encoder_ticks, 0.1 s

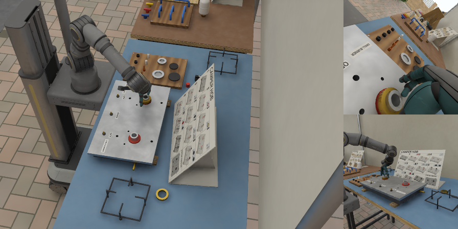R joints 51 18 17 97 28 85 -124, 389 -133 73, 1 0 -100, 12 99 1, 70, tips 13 -10 103, 19 86 105, 5 59 99. Torso joints 460. Base. Camera 657 -1204 1229, -9 65 -76, 99 17 3
2623,2252,2242,3148,2366,3013,637,70,13,-10,103,19,86,105,5,59,99,460,0,0,2048

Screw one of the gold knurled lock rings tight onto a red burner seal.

2617,2257,2243,3160,2358,2999,636,63,13,0,104,20,83,105,6,63,106,459,0,0,2048
